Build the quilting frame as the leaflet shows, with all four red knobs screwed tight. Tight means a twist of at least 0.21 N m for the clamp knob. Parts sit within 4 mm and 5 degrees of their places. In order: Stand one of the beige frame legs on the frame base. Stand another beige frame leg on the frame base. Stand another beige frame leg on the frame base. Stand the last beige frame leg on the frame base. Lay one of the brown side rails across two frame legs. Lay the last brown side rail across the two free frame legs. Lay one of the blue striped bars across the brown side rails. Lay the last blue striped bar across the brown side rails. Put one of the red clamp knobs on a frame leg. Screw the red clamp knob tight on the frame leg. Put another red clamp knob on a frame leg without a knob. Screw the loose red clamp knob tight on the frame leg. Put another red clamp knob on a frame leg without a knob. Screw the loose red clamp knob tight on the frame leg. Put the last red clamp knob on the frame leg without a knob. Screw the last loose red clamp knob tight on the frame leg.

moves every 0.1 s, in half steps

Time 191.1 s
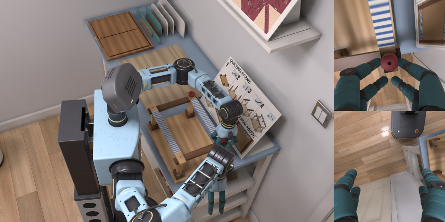C550 R545781394500600500489500599112t519434631i519566631m481566631r481434631e493725338 L567813470500600500599500512025t519521631i519479631m481490628r481512628e524767532

L475498503500648500500t500495499i500509498m500498501r500502501e495496513
L475498509500648500500i500508498m500498501r500502501
L479498512500640500500t500497499i500506498
L485498510500600500500t500499500i500502500m500501500r500499500
L491498507t500501500i500499500m500500499r500500499
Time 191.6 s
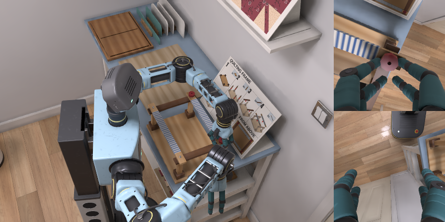C550 R545781395500600500489500599112t519434631i519566631m481566631r481434631e493725338 L563813471500600500568500427027t519521631i519478632m481489629r481513629e523767536

L496498504500518500500t500503500i500497500m500498500r500502500
Lt500505500i500495500m500495500r500505500
Lt500509499i500491499m500486501r500513501
Lt500505500i500494500m500486502r500513502
Lm500488502r500511502
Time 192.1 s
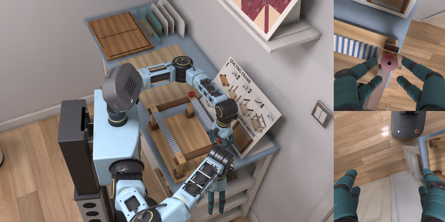C550 R545781395500600500489500599112t519434631i519566631m481566631r481434631e493725338 L563813471500600500565500424042t519529631i519471631m481479630r481522630e523767536

Lm500493501
Li500500499
L498500500500492500500m500498500r500502500
L504500496500452500500
L511498493500406500500
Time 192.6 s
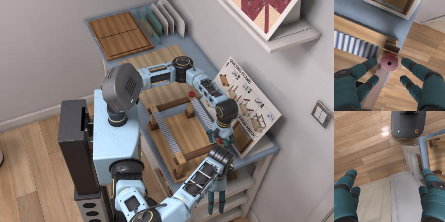C550 R545781395500600500489500599112t519434631i519566631m481566631r481434631e493725338 L564813471500600500575500434042t519529631i519471631m481472631r481529631e523767535

L517498492500370500500e508494483
L519498494500356500500
L520500498500352498500
L520498502500350498500
L519500510500350500500
